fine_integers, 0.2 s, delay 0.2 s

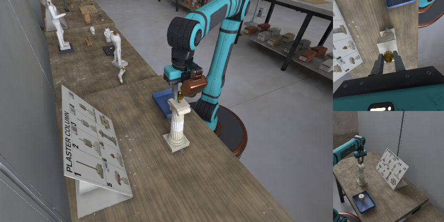R 471 92 278, 0 0 -100, -94 33 0, 27. Camera 913 439 717, -54 -50 -68, -69 72 2
47112,9207,27805,-18173,25592,-20,2703

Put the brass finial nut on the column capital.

47126,9286,27437,-18176,25596,-30,2142
